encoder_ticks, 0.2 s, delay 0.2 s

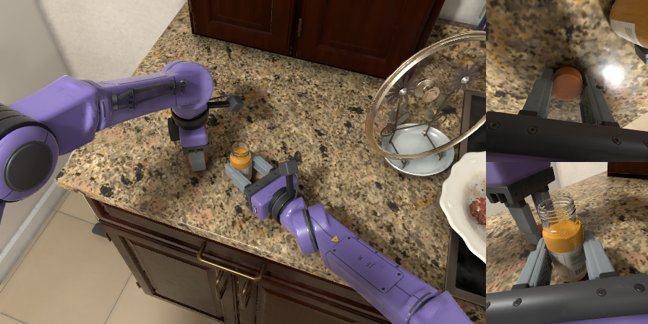R joints 77 31 75 83 74 -15 14, 629 40 43, 52 84 -17, 85 -53 0, 42. L joints 116 -7 8 58 14 -69 151, 632 139 22, -1 0 -100, -87 -48 0, 38. Torso joints 780. Camera 176 -140 748, 54 21 -82, 35 -94 -1
2925,2401,2898,2998,2892,1875,2203,42,3373,1963,2143,2710,2208,1266,3763,38,780

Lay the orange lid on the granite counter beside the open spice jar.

2925,2400,2897,2996,2892,1874,2205,32,3363,1961,2140,2707,2205,1278,3759,0,780
